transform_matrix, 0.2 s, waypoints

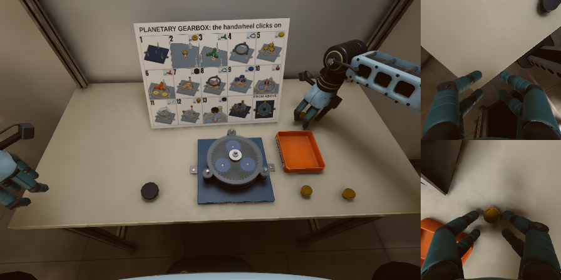R 554 -329 25, 0 0 -100, 51 -86 0, 39, tips 18 -28 132, 19 27 131, -19 28 131, -19 -27 131. L 289 370 135, 0 0 -100, -65 -76 0, 28, tips 19 22 131, 19 -23 131, -19 -22 131, -19 21 131. Base. Head -1 56. Camera 124 -1 537, 56 -1 -83, -2 -100 0
right matrix: 0.861 0.509 0.004 0.554 0.509 -0.861 0.001 -0.329 0.003 0.001 -1.000 0.025; gripper: 0.039; thumb: 0.018 -0.028 0.132; index: 0.019 0.027 0.131; middle: -0.019 0.028 0.131; ring: -0.019 -0.027 0.131
left matrix: 0.757 -0.654 -0.001 0.289 -0.654 -0.757 -0.002 0.370 0.001 0.002 -1.000 0.135; gripper: 0.028; thumb: 0.019 0.022 0.131; index: 0.019 -0.023 0.131; middle: -0.019 -0.022 0.131; ring: -0.019 0.021 0.131
base: 0.000 0.000 0.000
head: -0.022 0.970

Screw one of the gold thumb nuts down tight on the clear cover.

right matrix: 0.861 0.509 0.003 0.553 0.509 -0.861 0.009 -0.331 0.007 -0.007 -1.000 0.024; thumb: 0.019 -0.028 0.132; index: 0.019 0.028 0.131; ring: -0.019 -0.028 0.132
left ring: -0.019 0.022 0.131
